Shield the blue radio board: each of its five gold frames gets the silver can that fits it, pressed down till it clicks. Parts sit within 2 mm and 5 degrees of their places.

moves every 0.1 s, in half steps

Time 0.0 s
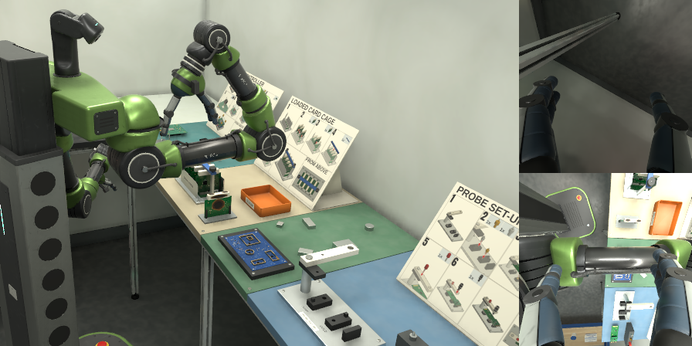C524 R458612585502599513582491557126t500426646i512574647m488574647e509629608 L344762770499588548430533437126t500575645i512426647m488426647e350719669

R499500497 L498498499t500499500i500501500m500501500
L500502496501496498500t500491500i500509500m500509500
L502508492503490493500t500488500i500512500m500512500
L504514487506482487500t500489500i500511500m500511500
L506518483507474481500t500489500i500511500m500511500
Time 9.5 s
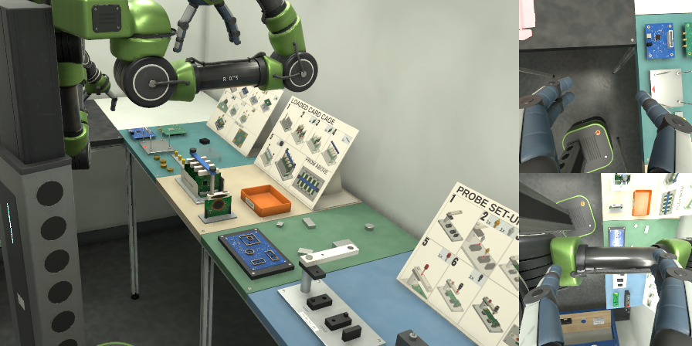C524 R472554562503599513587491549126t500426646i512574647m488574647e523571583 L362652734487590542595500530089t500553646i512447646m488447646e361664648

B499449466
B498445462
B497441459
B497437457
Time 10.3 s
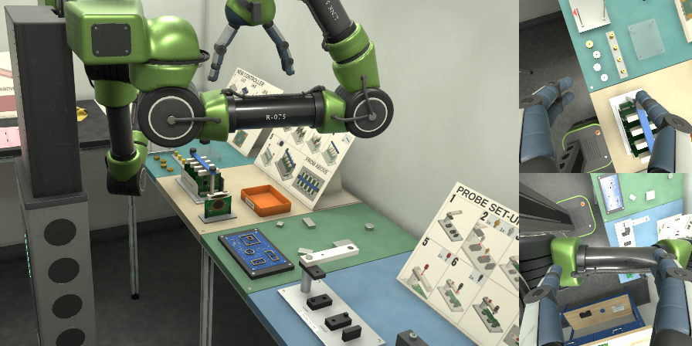C524 R497554494507599512596491525126t500427646i512574647m488574647e551571504 L436652688498590544600500504089t500553646i512447646m488447646e410664607

B497429451
B497429452
B497430453
B497432453
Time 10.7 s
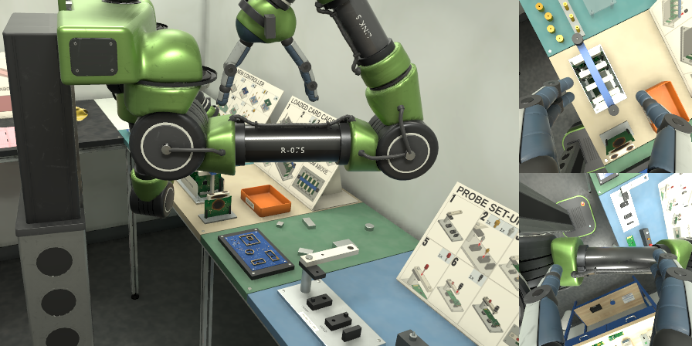C524 R502554453508599511599491510126t500427646i512574647m488574647e557571455 L471652654504590544599500489089t500553646i512447646m488447646e434664578

B497434455
B497437457
B498441460
B498446462
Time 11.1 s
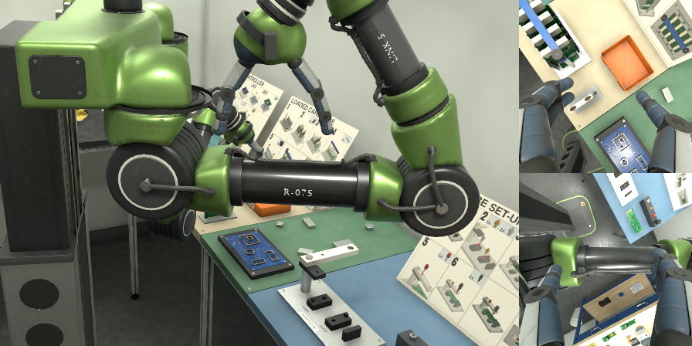C524 R502554417510599510600491497126t500427646i512574647m488574647e557571411 L497652621510590543597500477089t500553646i512447646m488447646e451664549

B498450465
B499455469
B499461474
B499467477
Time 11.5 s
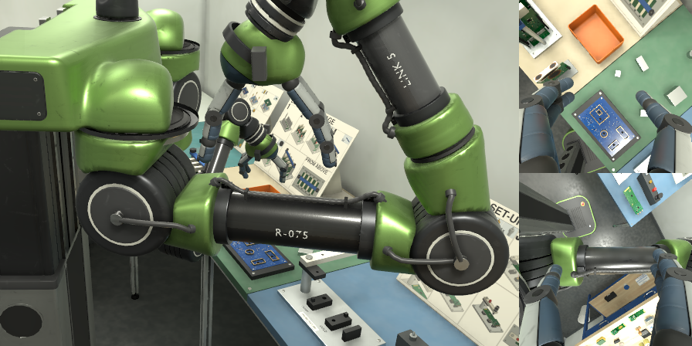C524 R499554392510599509599491488126t500426646i512574647m488574647e553571379 L512652596514590542595500468089t500553646i512447646m488447646e461664527

B500473481
B500479486
B500486491
B500493495
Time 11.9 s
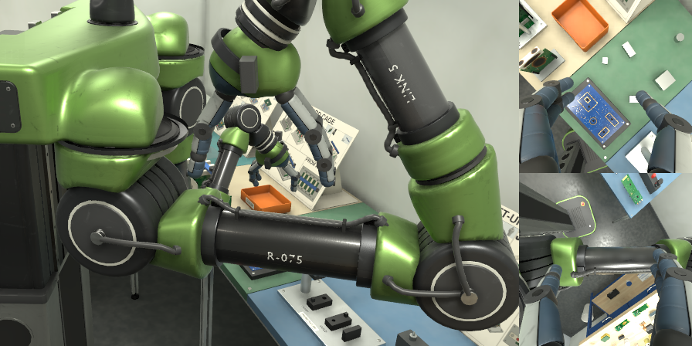C524 R497554381511599508598491484126t500426646i512574647m488574647e550571365 L518652584515590541593500464089t500553646i512447646m488447646e465664516

hold
hold
hold
hold
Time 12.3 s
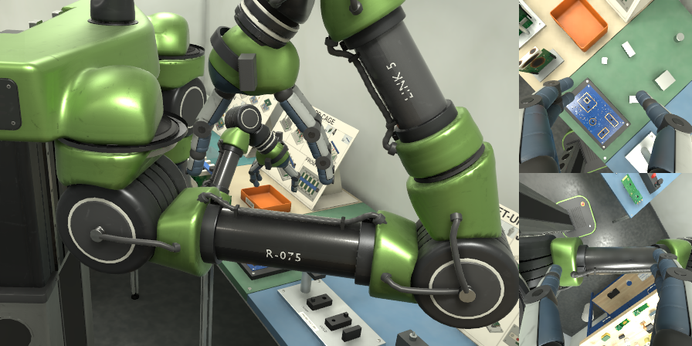C524 R497553383511599508598491484126t500426646i512574647m488574647e550571364 L519652585516590541593500464089t500553646i512447646m488447646e465663516

hold
hold
hold
hold
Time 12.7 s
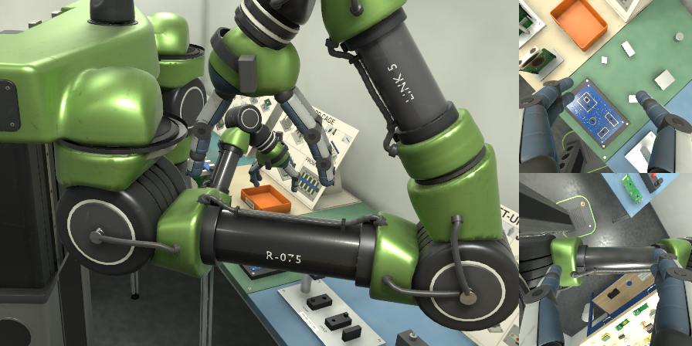C524 R497554382511599508598491484126t500426646i512574647m488574647e550571364 L519652585516590541593500464089t500553646i512447646m488447646e465663516

L499502502t500501499i500502500m500501500
L503516504496498500500t500493499i500510500m500510500
L507534508493494501500t500489499i500513500m500513500
L521554521487486500500t500488500i500513500m500513500
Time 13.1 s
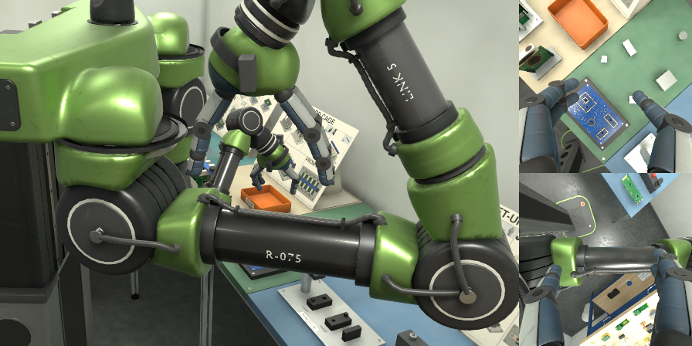C524 R497554382511599508598491484126t500426646i512574647m488574647e550571364 L520655586514591539594500466072t500546645i512457646m488457646e465664516

L535568533482478500500t500487500i500511500m500512500
L552572545484468501500t500496500i500503500m500503500
L561570554488462503500t500488498i500509499m500509499
L566566556492458498500t500499500i500501500m500501500
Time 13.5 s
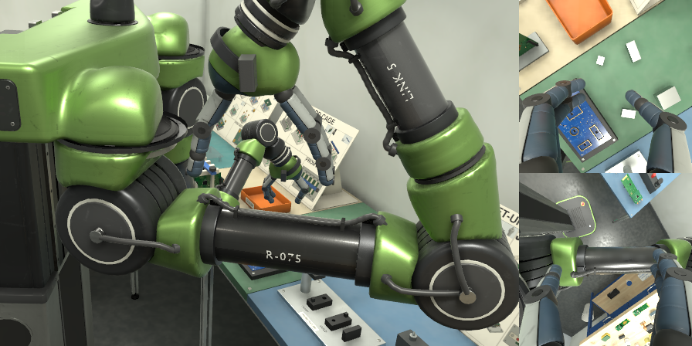C524 R497554382511599508598491484126t500426646i512574647m488574647e550571364 L528667593507595532599498484052t500535645i512465646m488465646e467663518

L566560556494458495500t500490499i500507499m500508499
L563556557494458490500t500501501i500500501m500500501
L562550557490460488500
L558546555483462489500
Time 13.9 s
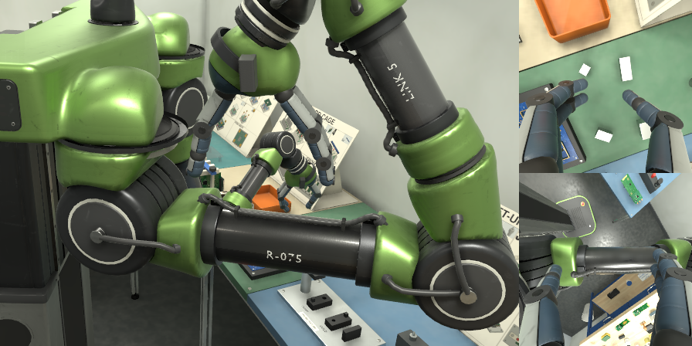C524 R497554382511599508598491484126t500426646i512574647m488574647e550571364 L539677603504596528600494508050t500534645i512467647m488467647e472661522

L555542551477466493500i500499500
L547538545473470496500
L537536538471476499500
L526532528473480500500
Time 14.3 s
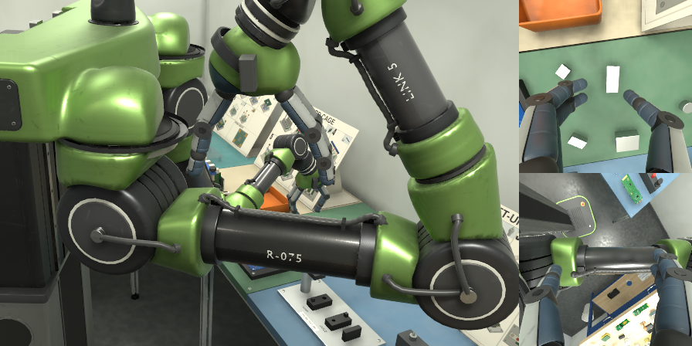C524 R497554382511599508598491484126t500426646i512574647m488574647e550571364 L547684610502599512597495525051t500535645i512466647m488467647e479656531

L519530520475486501500
L512528512481490502500
L505526507486494502500
L501518503
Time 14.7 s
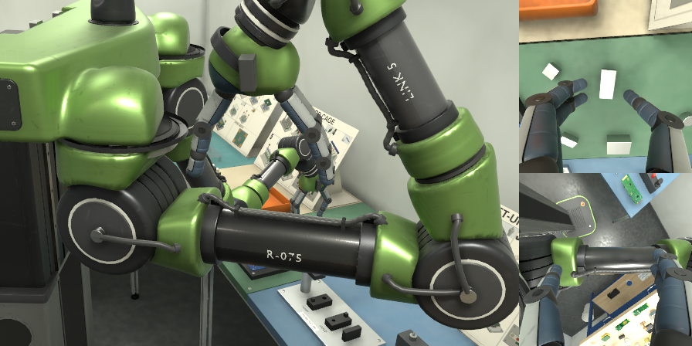C524 R497553382511599508598491484126t500427646i512574647m488574647e550571364 L549689612500600501595500531051t500535645i512466647m488467647e483653537

hold
L498502499
hold
hold
L498510499t500495500i500505500m500505500
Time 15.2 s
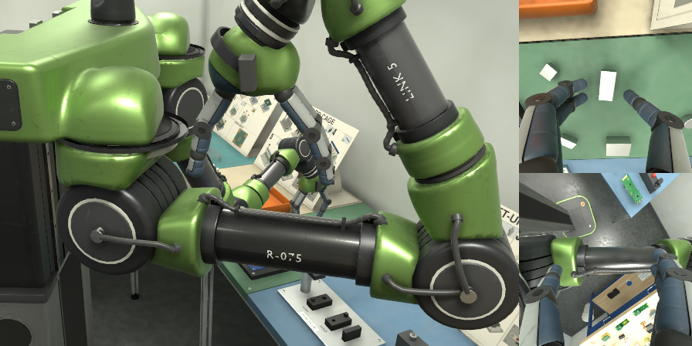C524 R497553382511599508598491484126t500427646i512574647m488574647e550571364 L549690612500600500595500531051t500535645i512466647m488467647e483652538

L499520502
L499526502t500495500i500505500m500505500
L499524502t500495500i500505500m500506500
L499518502t500495500i500505500m500506500
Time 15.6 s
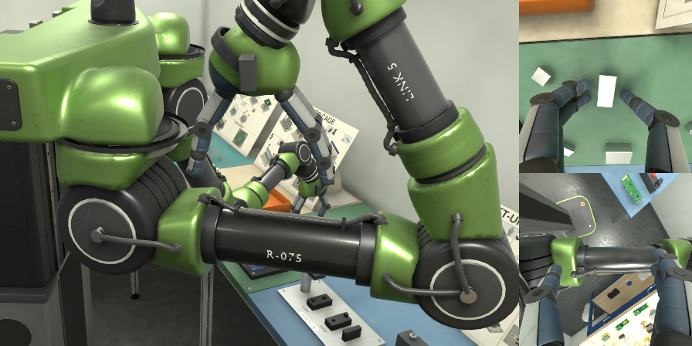C524 R497553382511599508598491484126t500427646i512574647m488574647e550571364 L549694613500600500595500531039t500528645i512472647m488473647e483652538

L500512500t500495500i500505500m500506500
Lt500495500i500505500m500506500
L498504499t500495500i500505500
Lt500495500i500505500m500506500
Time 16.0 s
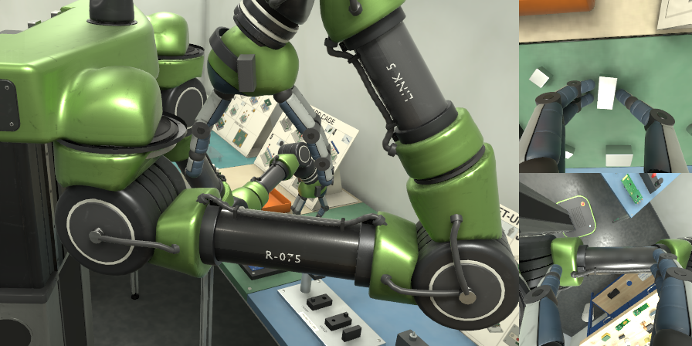C524 R497553382511599508598491484126t500426646i512574647m488574647e550571364 L549695613500600500595500531028t500522645i512478647m488476647e483652538

Lt500495500i500505500m500506500
Lt500495500i500505500m500506500
Lt500495500i500505500m500506500
Lt500501500i500501500m500506500
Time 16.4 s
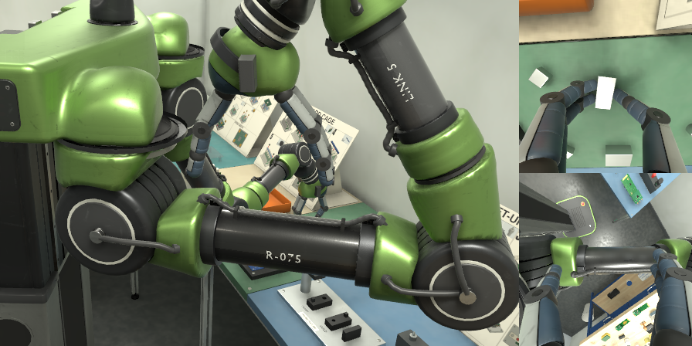C524 R497554382511599508598491484126t500426646i512574647m488574647e550571364 L549695613500600500595500531022t500519646i512481647m488480647e483652538

Lt500499499i500502499m500502499
Lt500495498i500504498m500504498
Lt500490497i500507498m500506498
Lt500489497i500508498m500507498
Lm500507498
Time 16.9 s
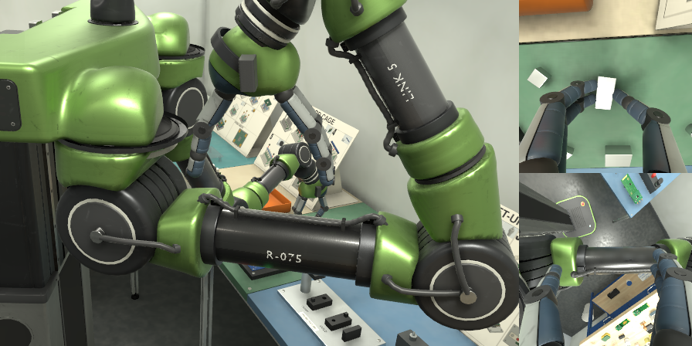C524 R497554382511599508598491484126t500426646i512574647m488574647e550571364 L549695613500600501595500531019t500518645i512482646m488481646e483652538

hold
hold
L495484496503500499500
L494466490505500498500
L487444476517498497500
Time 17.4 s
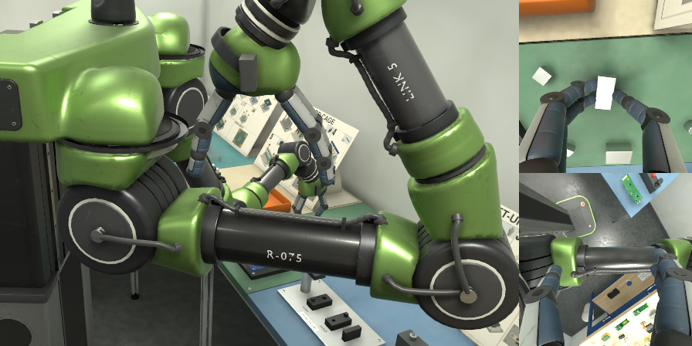C524 R497554383511599508598491484126t500426646i512574647m488574647e550571364 L549692612500600503595499531019t500518645i512481647m488481646e483653537

L476432457527496495500
L462438432536494495500
L449450413539492492500
L440466400535490492500
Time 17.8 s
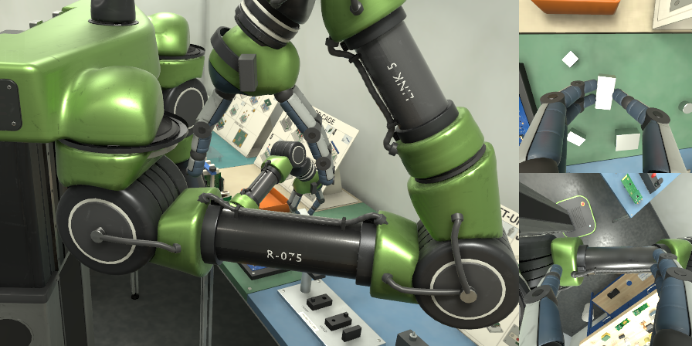C524 R497553382511599508598491484126t500427646i512574647m488574647e550571364 L543683602504597522594489533019t500518645i512481647m488481646e475660524

L437474392529490492500
L435482391516490494500
L433490390504490495500
L433494390490490497500
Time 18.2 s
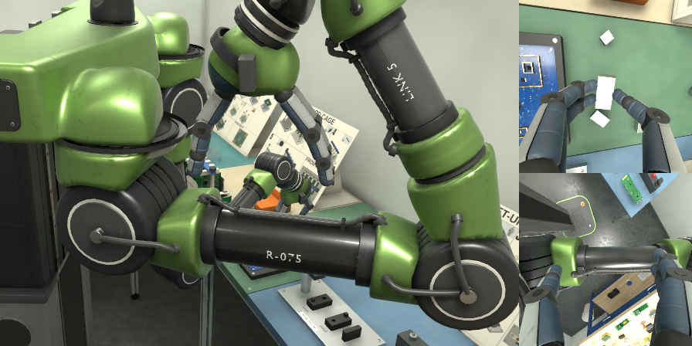C524 R497554382511599508598491484126t500427646i512574647m488574647e550571364 L534680586506595532591482537019t500518645i512481647m488481646e461665504

L434498393480490499500i500509497
L436506398470490501500
L442514405464490505500
L451522423463492507500
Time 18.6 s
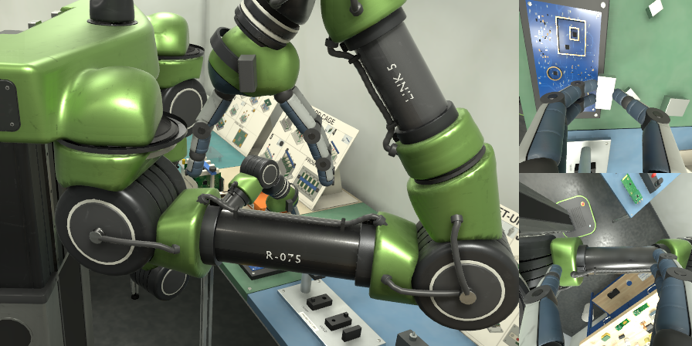C524 R497554382511599508598491484126t500426646i512574647m488574647e550571364 L522681567504599516589489545019t500518645i512482647m488481646e452666494

L462526441465494508500
L474530463472496507500
L484532479480498504500
L492528489
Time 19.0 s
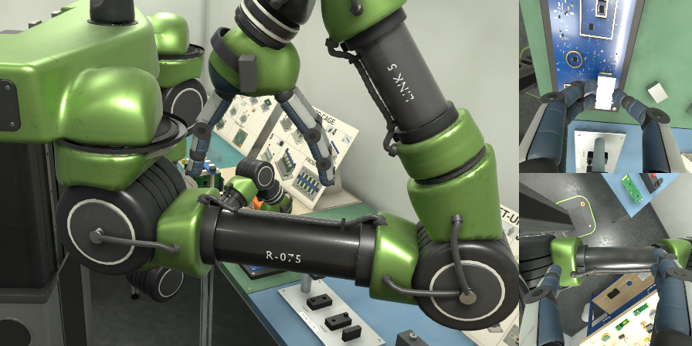C524 R497554382511599508598491484126t500426646i512574647m488574647e550571364 L518686560500600502588499548019t500518645i512482647m488481646e450665492

L495520496495500502500
hold
hold
hold
hold
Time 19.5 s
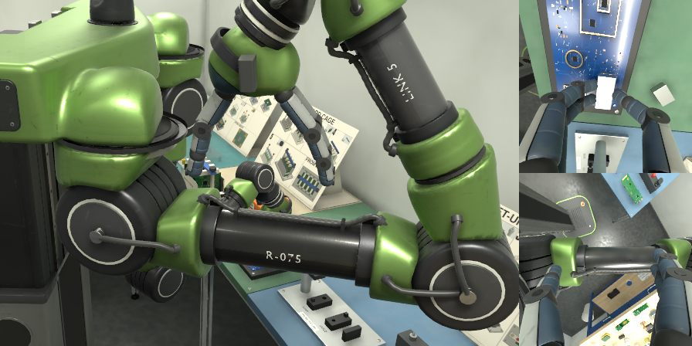C524 R497554382511599508598491484126t500426646i512574647m488574647e550571364 L518688560499600500588500548019t500518645i512482647m488481646e450665492

L499506502
L499510502
L499514502
L497512501
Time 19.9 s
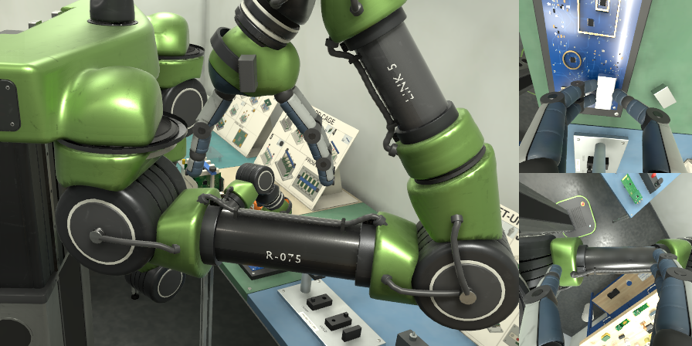C524 R497554382511599508598491484126t500426646i512574647m488574647e550571364 L518690560499600500588500548019t500518645i512482647m488481646e450665491

L497508501
hold
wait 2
Lt500495498i500505498m500504499
L498500499t500499500i500501500m500501500
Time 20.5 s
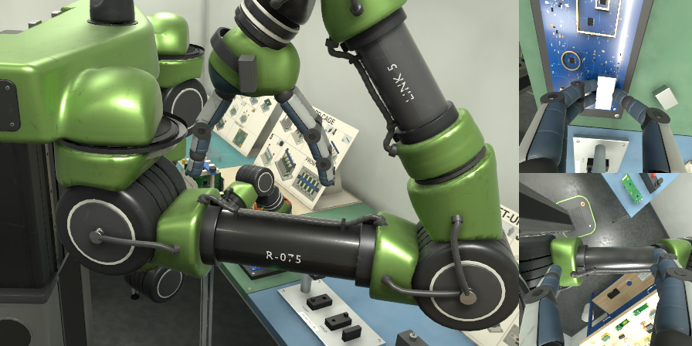C524 R497554382511599508598491484126t500426646i512574647m488574647e550571364 L518691560500600500588500548019t500518645i512482647m488481646e449665491

L498498499t500502500i500498500m500498500
L498496499t500503500i500497500m500497500
L498484499t500504500i500496500m500496500
L496470498499500502500i500496500
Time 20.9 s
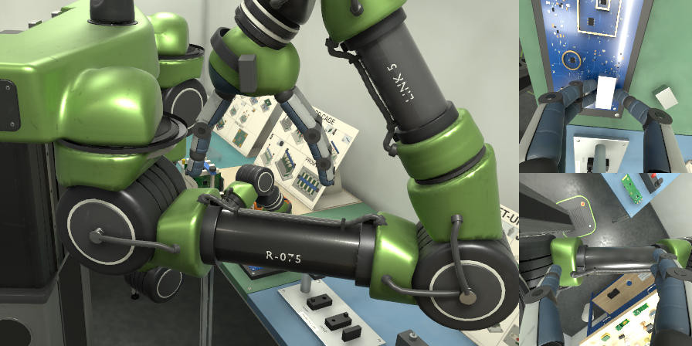C524 R497554382511599508598491484126t500426646i512574647m488574647e550571364 L518690560499600500588500548025t500521645i512479647m488478647e449665491

L482470491498500504500t500503500m500499500
L469480485497500507500t500502500
L466496483495500506500
L473506487t500501500
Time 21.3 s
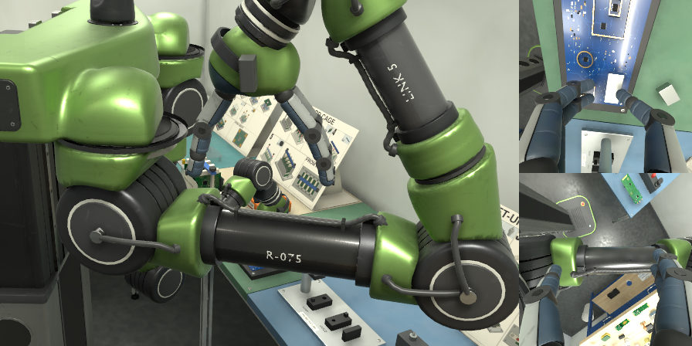C524 R497554382511599508598491484126t500426646i512574647m488574647e550571364 L515687558497600499588504548030t500524646i512476647m488477647e449665491

L484514492498500504500
L493518497499500502500
L496520498
L498524499
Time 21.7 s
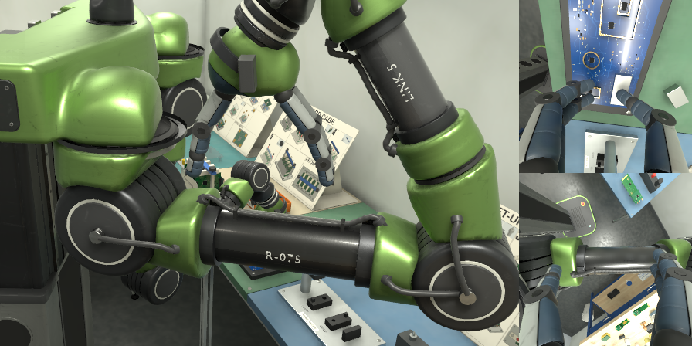C524 R497554382511599508598491484126t500426646i512574647m488574647e550571364 L513688557496600499588504548030t500524645i512476647m488477647e448665489

hold
hold
L495510497t500502502
L495498497t500503502
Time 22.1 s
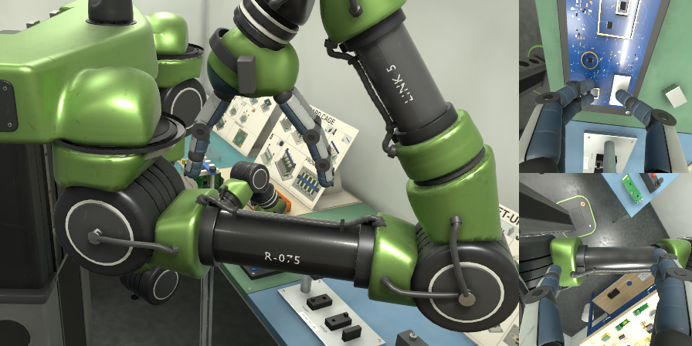C524 R497554382511599508598491484126t500426646i512574647m488574647e550571364 L513688557497600499588503548029t500523644i512476647m488477647e448665489

L495490497t500503502
L496486498t500502502
L498486499
Lt500499500
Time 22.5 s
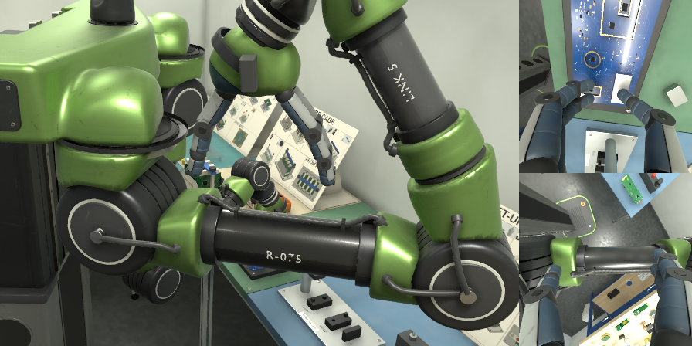C524 R497554382511599508598491484126t500426646i512574647m488574647e550571364 L513686557496600498588505548032t500526647i512476647m488477647e449665490

Lt500499499
hold
hold
hold
L502482501504502497500t500508500i500492500m500492500
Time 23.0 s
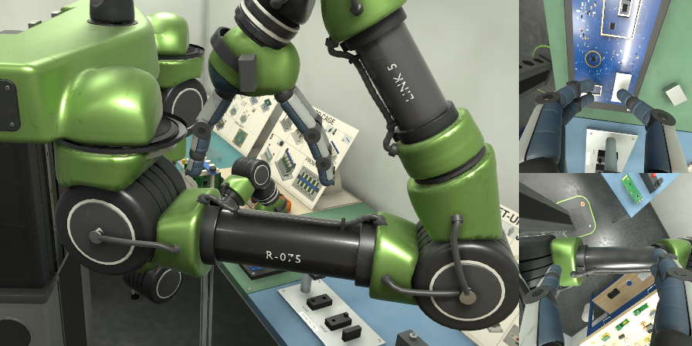C524 R497553382511599508598491484126t500426646i512574647m488574647e550571364 L513686557495600498588505548031t500525646i512476647m488477647e449665490

L505466503508506497500t500516500i500484500m500483500
L516456508516514494500t500517500i500483500m500482500
L525458512521522493500
L537468516524530492500
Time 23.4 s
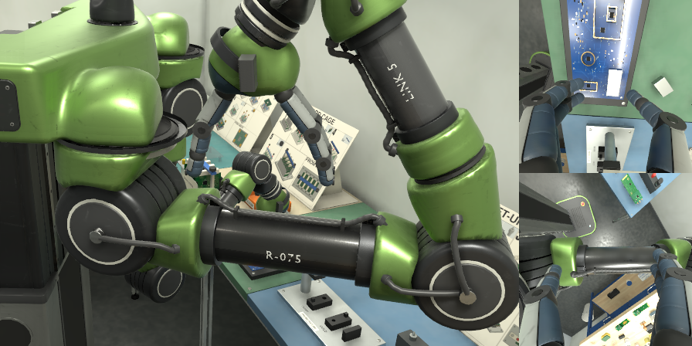C524 R497553382511599508598491484126t500426646i512574647m488574647e550571364 L516680558498600505591500542064t500541646i512460647m488460647e450665492

L543478516523534493500
L550488520520538496500
L556496523517540497500
L558500526509544500500
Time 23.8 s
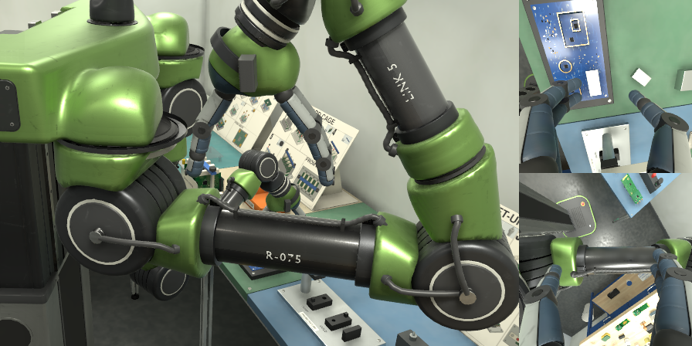C524 R497554382511599508598491484126t500426646i512574647m488574647e550571364 L524677562503598517597493521067t500543646i512458647m488458647e452666495

L560504527503544504500
L561506530495544506500
L559510529489542508500
L554516526483538507500
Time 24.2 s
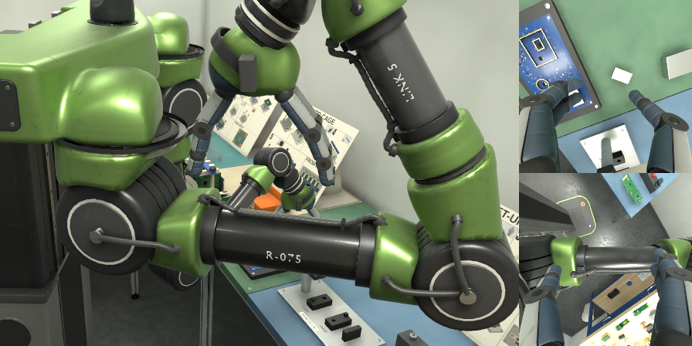C524 R497554382511599508598491484126t500426646i512574647m488574647e550571364 L534679566504599516600497496067t500543646i512458647m488458647e461665504

L547524523480534508500
L536536517479528507500
L525546512481522506500
L514548507488514503500
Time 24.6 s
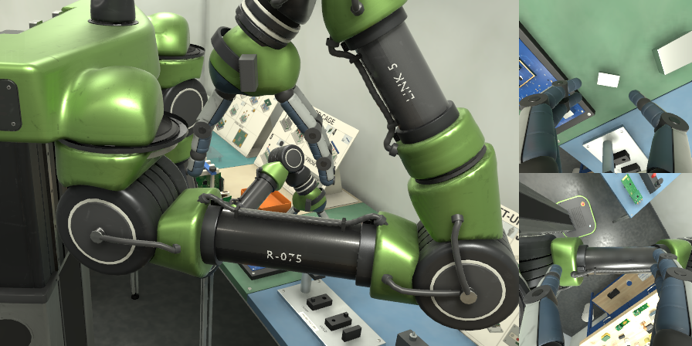C524 R497553382511599508598491484126t500426646i512574647m488574647e550571364 L541683569501600505598500480067t500543646i512458647m488458647e469663513

L505540503493506501500
L500526500496502500500
hold
hold
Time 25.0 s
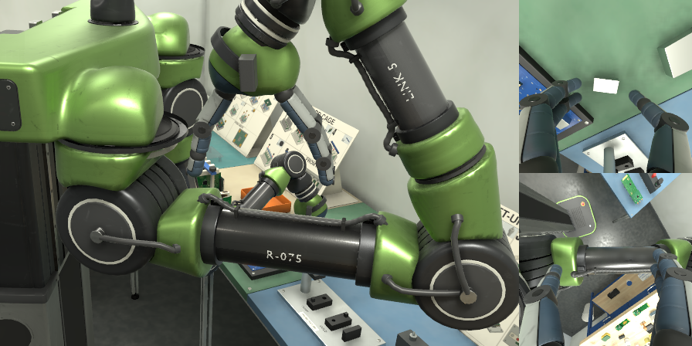C524 R497553382511599508598491484126t500426646i512574647m488574647e550571364 L542690569500600500597500476067t500543646i512458647m488458647e470663514

hold
hold
L499512502500504500500t500495500i500505500m500505500
L500524504500506500500
L500530504500506500500t500495500m500505500
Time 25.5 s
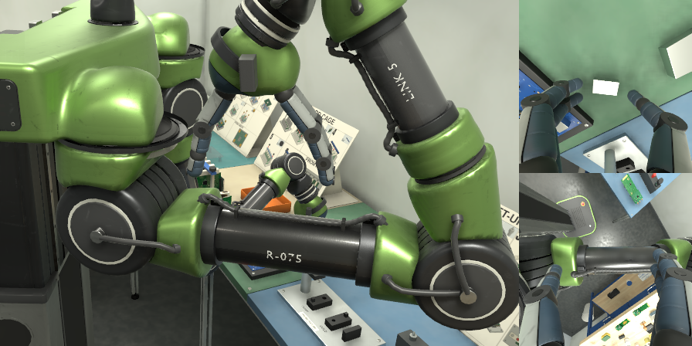C524 R497553382511599508598491484126t500426646i512574647m488574647e550571364 L542692570500600500597500475061t500540646i512461647m488461647e470663514

L499528502500506500500t500495500i500505500m500505500
L497520501t500495500i500505500m500505500
L498514499t500495500i500505500m500505500
L498508499t500495500i500505500m500505500
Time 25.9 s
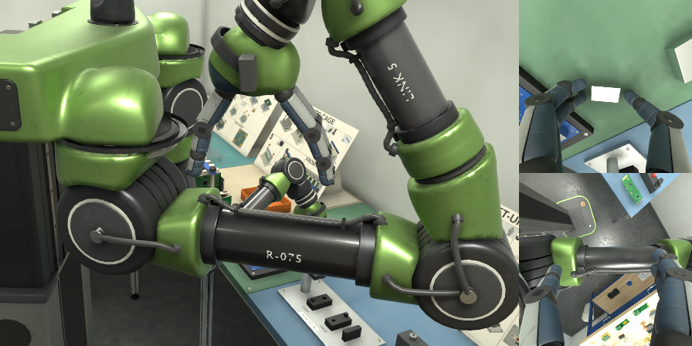C524 R497553382511599508598491484126t500426646i512574647m488574647e550571364 L542695570500600500596500472052t500535646i512465647m488466647e470663514

Lt500495500i500505500m500505500
L500508500500500500500t500495500m500505500
Lt500494500i500505500m500505500
L497508501i500505500m500505500
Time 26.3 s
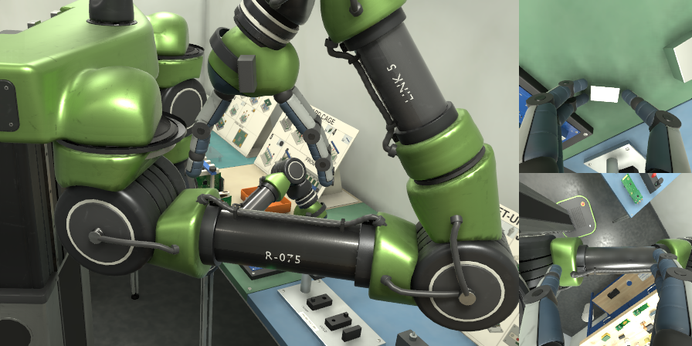C524 R497554382511599508598491484126t500426646i512574647m488574647e550571364 L543695570500600500596500472046t500532646i512467647m488469647e470663514

Lt500494500i500505500m500505500
Lt500494500i500506500m500506500
Lt500494500
Lt500494500i500506500m500506500
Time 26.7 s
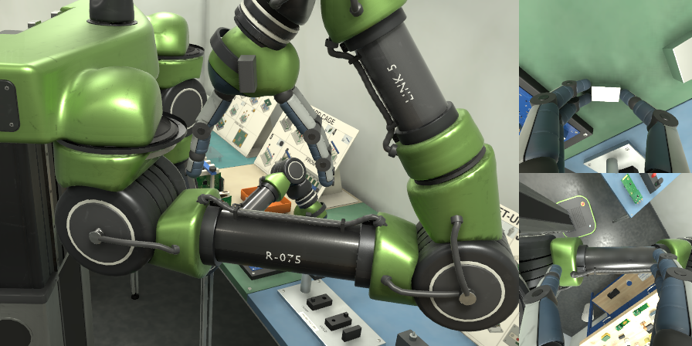C524 R497554382511599508598491484126t500426646i512574647m488574647e550571364 L543695570501600500596500472039t500529646i512472647m488473647e470663514

Lt500499500i500506500m500501500
Lt500497499i500502500m500502500
Lt500492498i500504499m500504499
Lt500488496i500506498m500507498
Lt500487496i500507498m500508498
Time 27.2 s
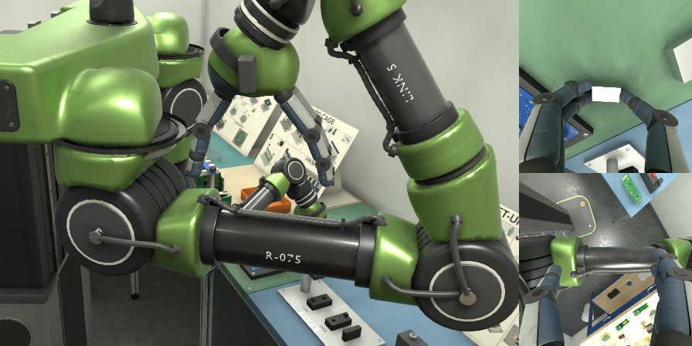C524 R497554382511599508598491484126t500426646i512574647m488574647e550571364 L543695570500600500596500472036t500527646i512474647m488475647e470663514

L496498498
L496478498503498499500t500490497
L490456493509494495500
L480432486517488493500
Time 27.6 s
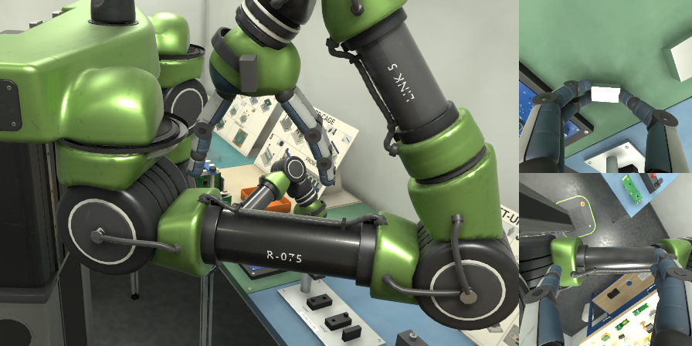C524 R497554382511599508598491484126t500426646i512574647m488574647e550571364 L542693570501600502596500473035t500526645i512474647m488474647e469663513

L467430477522480491500
L454442471526474488500
L443460466524468487500
L433472463521464488500
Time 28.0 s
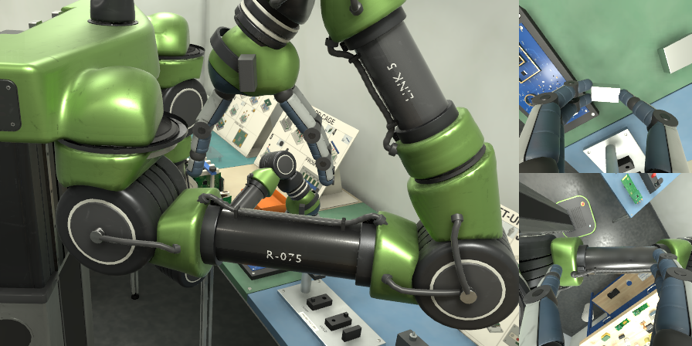C524 R497553382511599508598491484126t500427646i512574647m488574647e550571364 L536683566506599516599497486035t500526645i512474647m488474647e461665504

L428482461514460489500
L424490459507458490500
L425496457497458492500
L426500460489458495500
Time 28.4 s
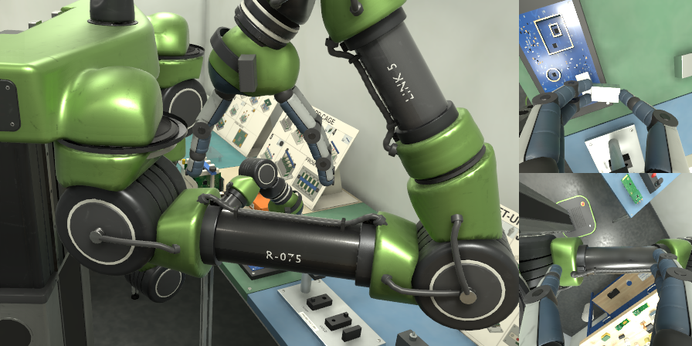C524 R497554382511599508598491484126t500426646i512574647m488574647e550571364 L524681559507597522599491509035t500526645i512474647m488474647e448665490

L431502464483460498500
L435508469477462502500
L444514473473468505500
L455522478473474505500
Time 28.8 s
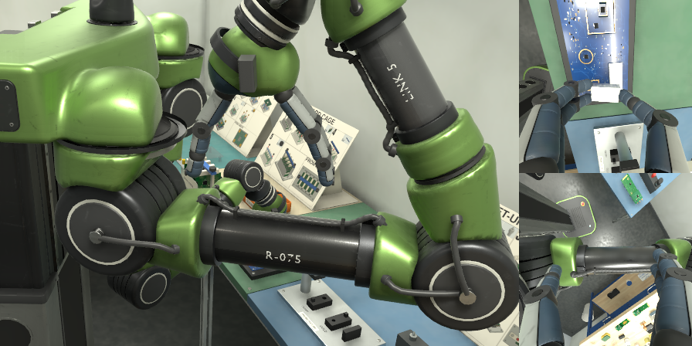C524 R497554382511599508598491484126t500426646i512574647m488574647e550571364 L514681554504599514595492530035t500526645i512473647m488474647e442664483

L465526485478480505500
L476532490483486503500
L485530495489492504500
L492524498
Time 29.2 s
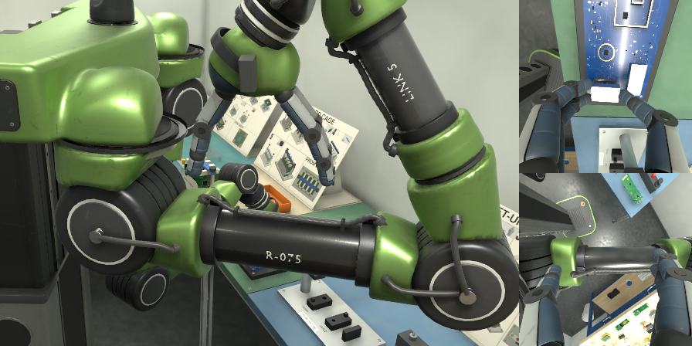C524 R497554382511599508598491484126t500426646i512574647m488574647e550571364 L509687551500600501591499541035t500526645i512473647m488474647e442663481

L497516501
hold
hold
Lt500491499i500509498m500509498
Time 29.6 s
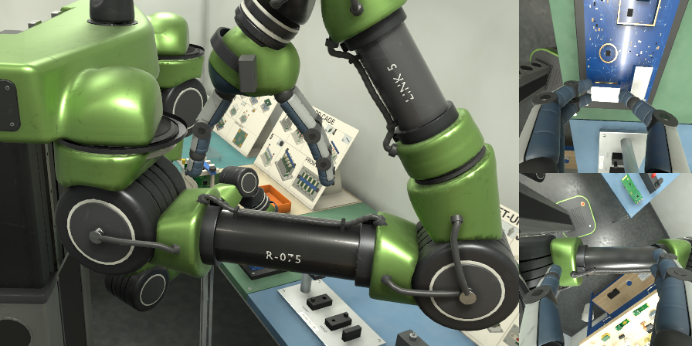C524 R497554382511599508598491484126t500426646i512574647m488574647e550571364 L509689551499600500591500542035t500526645i512473647m488474647e442663481

hold
hold
L497502501
L498506504500498500500
